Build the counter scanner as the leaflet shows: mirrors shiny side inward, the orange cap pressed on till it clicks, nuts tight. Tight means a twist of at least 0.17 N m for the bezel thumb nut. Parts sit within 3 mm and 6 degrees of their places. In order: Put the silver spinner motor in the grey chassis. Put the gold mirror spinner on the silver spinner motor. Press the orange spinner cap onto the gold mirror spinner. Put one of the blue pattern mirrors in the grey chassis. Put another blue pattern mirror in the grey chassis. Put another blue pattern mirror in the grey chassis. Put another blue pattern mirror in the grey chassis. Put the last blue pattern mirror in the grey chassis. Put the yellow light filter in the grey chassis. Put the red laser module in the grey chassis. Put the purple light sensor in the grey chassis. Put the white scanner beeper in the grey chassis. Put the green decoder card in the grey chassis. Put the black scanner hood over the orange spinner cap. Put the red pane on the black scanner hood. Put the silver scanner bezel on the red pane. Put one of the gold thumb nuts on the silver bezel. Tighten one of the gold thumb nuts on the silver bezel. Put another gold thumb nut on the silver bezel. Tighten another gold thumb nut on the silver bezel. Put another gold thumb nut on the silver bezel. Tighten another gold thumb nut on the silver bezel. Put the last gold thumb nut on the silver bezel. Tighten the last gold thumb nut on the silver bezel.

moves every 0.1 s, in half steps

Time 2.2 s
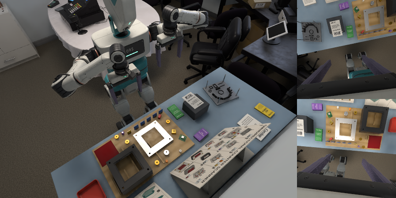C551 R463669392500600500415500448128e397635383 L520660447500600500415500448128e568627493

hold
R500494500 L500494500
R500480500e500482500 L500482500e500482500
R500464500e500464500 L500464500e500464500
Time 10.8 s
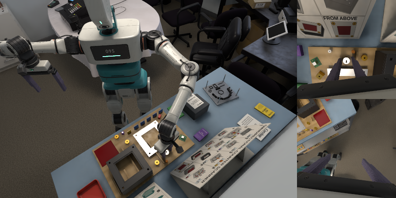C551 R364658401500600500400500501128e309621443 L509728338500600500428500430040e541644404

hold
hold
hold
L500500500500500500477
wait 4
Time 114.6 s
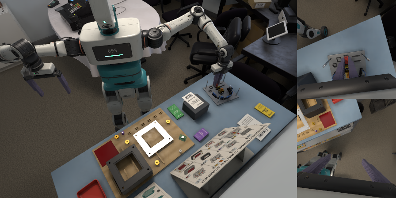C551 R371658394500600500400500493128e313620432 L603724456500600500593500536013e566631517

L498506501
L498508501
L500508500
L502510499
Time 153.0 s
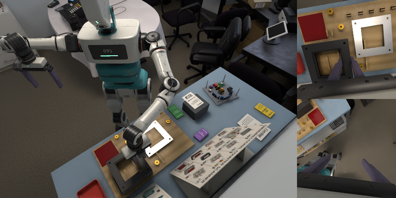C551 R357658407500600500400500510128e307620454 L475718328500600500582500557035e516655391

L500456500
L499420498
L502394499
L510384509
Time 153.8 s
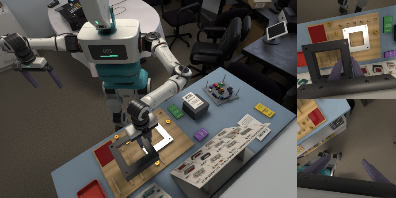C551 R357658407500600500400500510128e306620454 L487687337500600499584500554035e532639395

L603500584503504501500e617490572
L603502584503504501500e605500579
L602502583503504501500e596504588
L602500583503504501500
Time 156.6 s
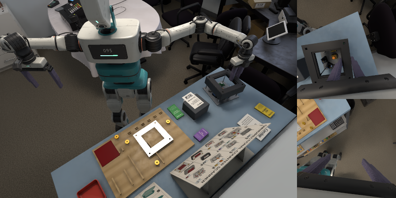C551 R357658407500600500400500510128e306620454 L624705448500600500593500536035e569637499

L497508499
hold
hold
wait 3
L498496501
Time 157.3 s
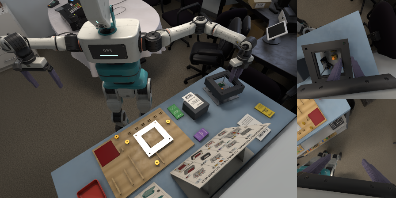C551 R357658407500600500400500510128e306620454 L624707448500600500593500536035e569637499

hold
hold
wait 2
L499502503499500503500
L497504503
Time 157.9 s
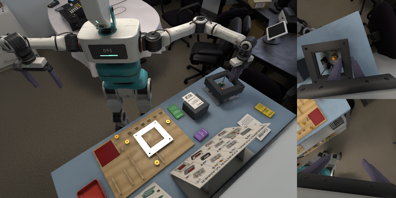C551 R357658407500600500400500510128e306620454 L624707448500600500593500536035e569637499

L499506503
L500508500
L500510500
L497510499
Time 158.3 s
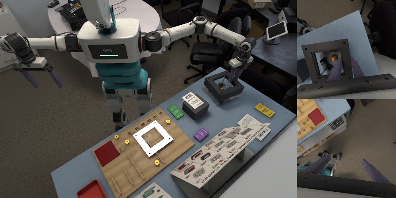C551 R357658407500600500400500510128e306620454 L624710448499600500593501536035e569638499

L498510501
L500510500
L500510500
L499508498
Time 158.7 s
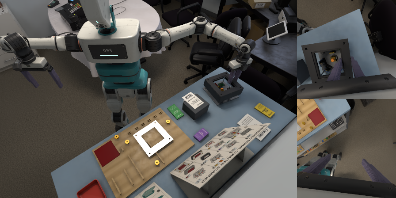C551 R357658407500600500400500510128e306620454 L624712448499600500593501536035e569638499

L500508500
L498508501
L498510501
L500510500
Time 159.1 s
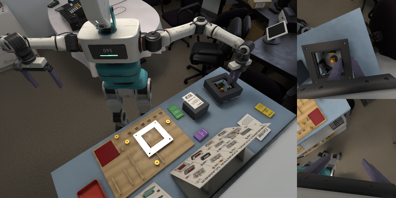C551 R357658407500600500400500510128e306620454 L624714448499600500593501536035e569639499

L499508498
L499508498
L498510501
L498510501
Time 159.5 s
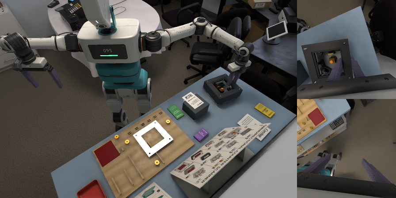C551 R357658407500600500400500510128e306620454 L624717448499600500593501536035e569639498

L500508500
L500506500
hold
hold
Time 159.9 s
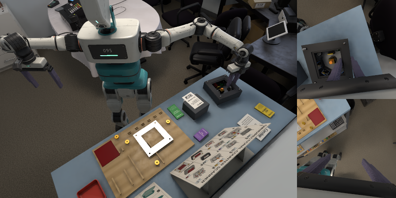C551 R357658407500600500400500510128e306620454 L624718448500600500593500536035e569639498

L498502501500500500540
L498502501500500500540
L500502500500500500540
L500502500500500500540
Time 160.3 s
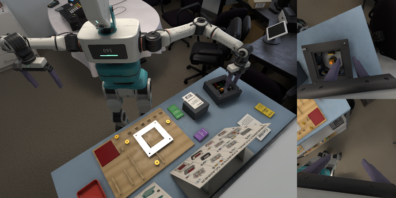C551 R357658407500600500400500510128e306620454 L624719448500600500593500536060e569639498

L500500500498500501540
L500500500498500501540
L500500500500500500529
hold
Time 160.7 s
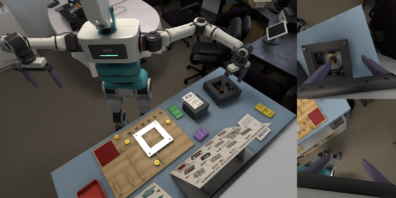C551 R357658407500600500400500510128e306620454 L624719448500600500593501536122e569639498

hold
hold
L499488498
L497468497e501500502
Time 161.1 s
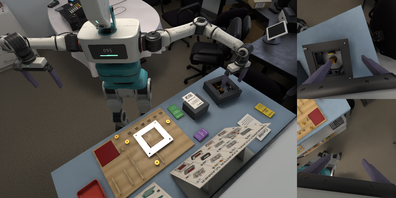C551 R357658407500600500400500510128e306620454 L624717448500600500593500536122e569639498

L472458481500498500500
L434462456500496500500
L407474440501496502500
L393490432501496502500e500496500
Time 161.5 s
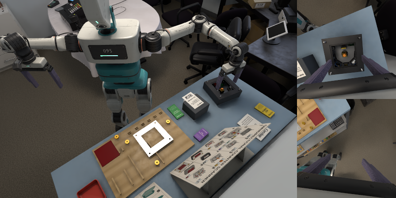C551 R357658407500600500400500510128e307620454 L611710440500600500592500538122e568637501

L388498430501496502500e504504494
L385500434498496501500e506500484
L384502436499496503500e511500476
L382502437499496503500e516506465
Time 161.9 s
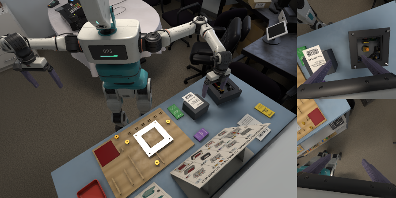C551 R357658407500600500400500510128e307621454 L583710424500600500591500541122e569637498

L384500436499496503500e519502457
L383500439501496502500e523504442
L383500439501496502500
L383500439499496503500
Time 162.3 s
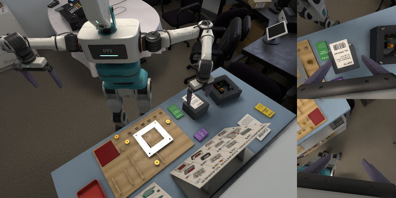C551 R357658407500600500400500510128e306620454 L558710410500600500590499544122e574638485

L383500439499496503500
L383500439499496503500
L384502441501496502500
L384500441500496500500
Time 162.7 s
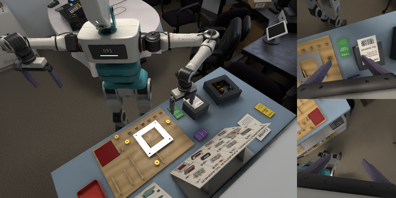C551 R357658407499600500400499510128e306620454 L532710397500600501588499547122e577638461

L383500439498494501500
L383500439
L385500440499496503500e452504371
L385500440499496503500
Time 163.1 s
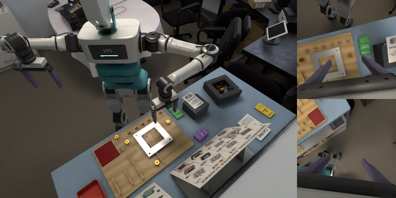C551 R357658407499600500400499510128e307620454 L507710383500600500586500550122e569640431

L383498439498496501500
L381500440500496500500
L383500439499496503500
L385500440499496503500
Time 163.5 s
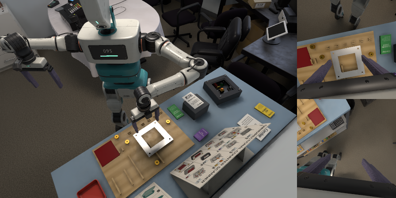C551 R357658407499600500400499510128e307620454 L481710370500600501585500553122e550641407

L385500440498496501500
L383500439498496501500e388496435
L383500439
L385498438498496501500
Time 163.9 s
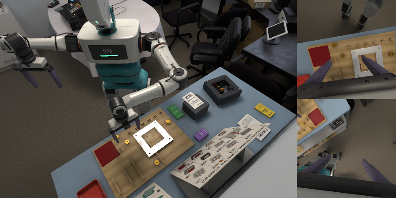C551 R357658407499600500400499510128e307620454 L459710359500600501583499555122e525641392

L387502437498496501500
L386506435496496502500
L395526442496496502500
L412554452
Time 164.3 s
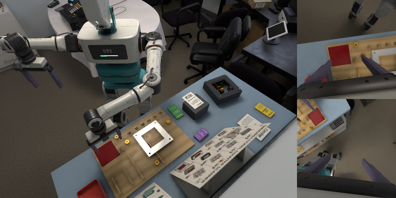C551 R357658407499600500400499510128e307620454 L431713345501600502581499558122e496642387

L441568464496498502500
L474562480
L494542492
L502520495
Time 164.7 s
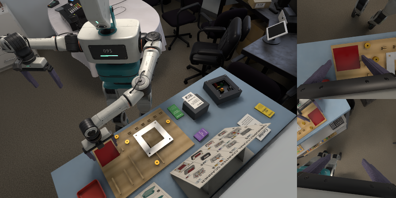C551 R357658407499600500400499510128e307620454 L426724342500600501581500559122e482649390

hold
hold
hold
hold
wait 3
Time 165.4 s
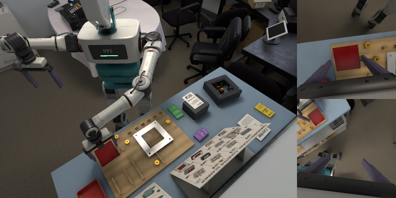C551 R357658407500600500400500510128e307620454 L426725341500600500581500559122e483649390

L503518501
L503532501
L501524502
hold
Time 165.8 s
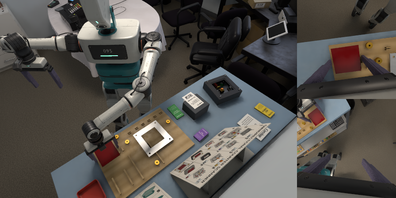C551 R357658407500600500400500510128e307620454 L426729341500600500581500559122e483651390

hold
hold
L500500500500500500475
hold
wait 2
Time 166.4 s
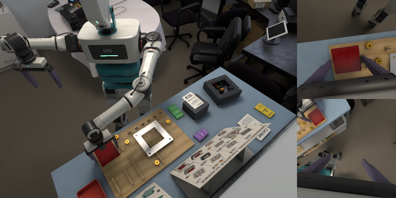C551 R357658407500600500400500510128e307620454 L426729342500600500581500559112e483651390

hold
hold
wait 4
L500496500
L502480499
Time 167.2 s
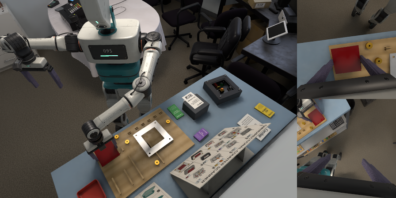C551 R357658407500600500400500510128e307620454 L426729342500600500581500559109e483651390

L504458500500502500500
L517426508502504499500
L534406518502504499500
L564418534501504502500
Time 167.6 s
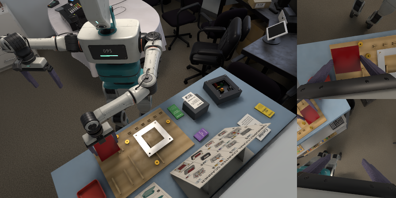C551 R357658407500600500400500510128e307620454 L431712344500600499582500557109e490644388

L594444547501506502500
L611472557502506499500
L615490562504504498500
L618500563504504498500
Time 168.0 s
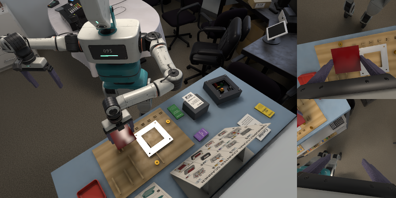C551 R357658407500600500400500510128e306620454 L455706356499600499584501554109e519640390

L619502565504504498500
L619502565504504498500
L618502563504504498500
L618502563504504498500
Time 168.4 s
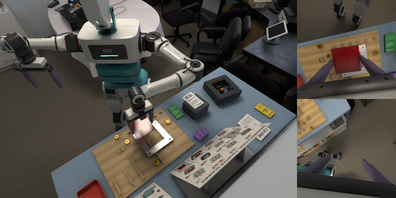C551 R357658407500600500400500510128e306620454 L481707370499600499586501551109e545641402

L618502563502504499500
L617500561502504499500
L617500561502504499500
L618500563504506498500
